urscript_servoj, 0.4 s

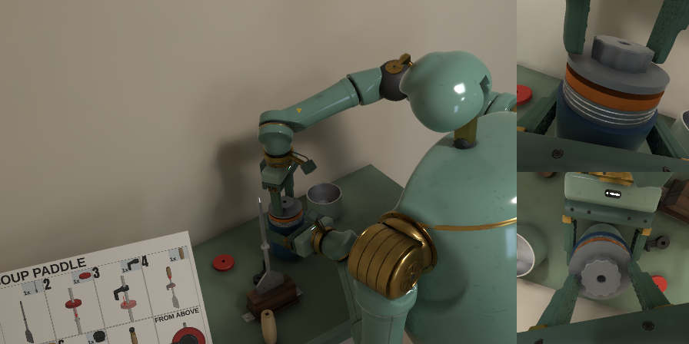R joints 109 -1 -107 67 -103 92 -163, 543 33 154, 0 0 -100, -35 94 0, 61. L joints 13 -2 -38 100 -49 -50 -107, 553 31 77, 99 -2 -15, -2 -100 0, 91. Torso joints 265. Base. Camera -437 948 1223, 61 -53 -59, -71 -70 -10
servoj([1.8956, -0.0100, -1.8713, 1.1661, -1.7977, 1.6138, -2.8511]) # right
rq_move(113) # right
servoj([0.2259, -0.0327, -0.6675, 1.7452, -0.8500, -0.8651, -1.8653]) # left
rq_move(44) # left
set_torso([0.265])
set_base([0.000, 0.000, 0.0000])

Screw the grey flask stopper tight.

servoj([1.8936, -0.0072, -1.8699, 1.1681, -1.8001, 1.6143, -2.8519]) # right
rq_move(192) # right
servoj([0.2254, -0.0328, -0.6678, 1.7466, -0.8507, -0.8654, -1.8657]) # left
rq_move(88) # left
